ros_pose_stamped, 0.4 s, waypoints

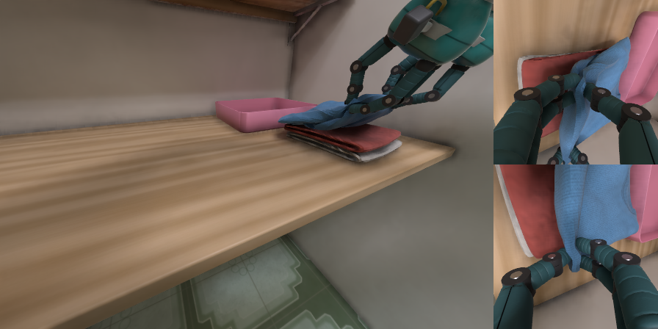R 587 -302 907, 41 36 -84, 72 43 54, 2, tips 0 -12 145, 12 6 147, -12 8 147. L 512 -188 907, 49 24 -84, 68 50 54, 2, tips 0 15 146, 12 -3 147, -12 -5 146. Base. Head 2 28. Camera 188 3 951, 88 3 -47, 3 -100 0
right_pose: {position: {x: 0.5869, y: -0.3017, z: 0.9066}, orientation: {x: 0.462, y: 0.839, z: 0.270, w: 0.096}}
right_gripper: {position: 0.0022}
right_thumb: {thumb_x: 0.0000, thumb_y: -0.0120, thumb_z: 0.1450}
right_index: {index_x: 0.0115, index_y: 0.0065, index_z: 0.1474}
right_middle: {middle_x: -0.0115, middle_y: 0.0082, middle_z: 0.1466}
left_pose: {position: {x: 0.5123, y: -0.1875, z: 0.9065}, orientation: {x: 0.444, y: 0.849, z: 0.230, w: 0.171}}
left_gripper: {position: 0.0018}
left_thumb: {thumb_x: 0.0000, thumb_y: 0.0148, thumb_z: 0.1462}
left_index: {index_x: 0.0115, index_y: -0.0033, index_z: 0.1469}
left_middle: {middle_x: -0.0115, middle_y: -0.0049, middle_z: 0.1465}
base: {forward: 0.0000, left: 0.0000, turn_left: 0.000}
head: {pan: 0.034, tilt: 0.489}

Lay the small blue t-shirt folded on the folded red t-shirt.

right_pose: {position: {x: 0.5768, y: -0.3067, z: 0.8844}, orientation: {x: 0.465, y: 0.842, z: 0.259, w: 0.089}}
right_gripper: {position: 0.0000}
right_thumb: {thumb_x: 0.0000, thumb_y: 0.0006, thumb_z: 0.1395}
right_index: {index_x: 0.0115, index_y: -0.0065, index_z: 0.1414}
right_middle: {middle_x: -0.0115, middle_y: -0.0014, middle_z: 0.1425}
left_pose: {position: {x: 0.5042, y: -0.1945, z: 0.8847}, orientation: {x: 0.447, y: 0.852, z: 0.219, w: 0.164}}
left_gripper: {position: 0.0000}
left_thumb: {thumb_x: 0.0000, thumb_y: -0.0003, thumb_z: 0.1400}
left_index: {index_x: 0.0115, index_y: 0.0083, index_z: 0.1418}
left_middle: {middle_x: -0.0115, middle_y: 0.0050, middle_z: 0.1420}
base: {forward: 0.0000, left: 0.0001, turn_left: 0.000}
head: {pan: 0.033, tilt: 0.489}
